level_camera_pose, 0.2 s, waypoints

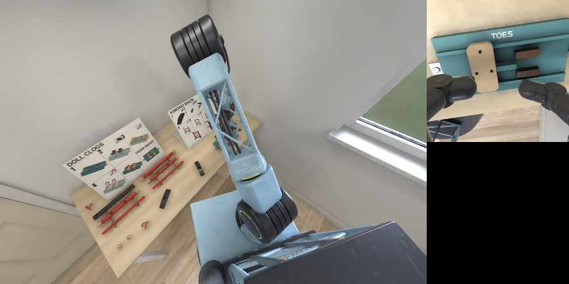R 86 838 660, 5 100 4, 78 -7 63, 45, tips 0 -35 158, 30 125 157, 0 33 160, -30 117 164. Base. Camera 906, 0 81 59, 100 0 0
R522710415505600504578493563045t500500500i500500500m500500500r500500500 B500500500

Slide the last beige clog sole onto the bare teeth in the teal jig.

R525708420506600502591493542044r500505496
